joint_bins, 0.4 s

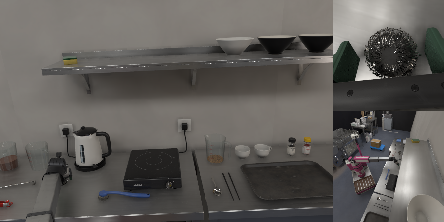R joints -55 99 184 203 11 -61 163, 508 858 28, 22 60 -77, 94 -34 0, 94. Camera 43 -448 804, 66 68 -32, 70 -71 -4

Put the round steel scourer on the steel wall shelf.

128 127 128 128 129 128 126 244
